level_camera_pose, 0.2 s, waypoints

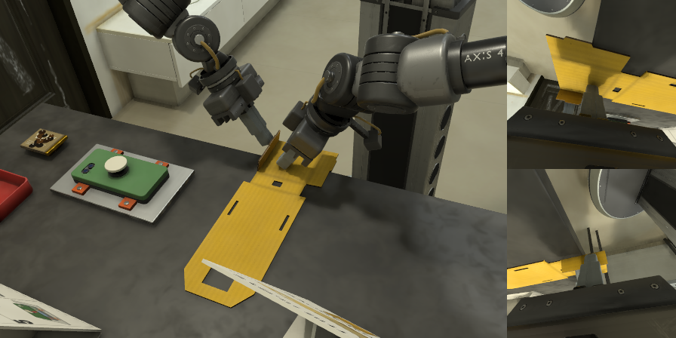R -33 543 680, 47 86 -22, 43 0 90, 0. L 0 552 625, -49 84 24, -43 0 -90, 0. Base. Camera 570, -7 67 74, 100 10 0
R492636420547586478543500590000 L500638406451584524457500410000 B500500500

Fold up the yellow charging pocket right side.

R490636421550583476543500590000 L500640406451584524457500410000
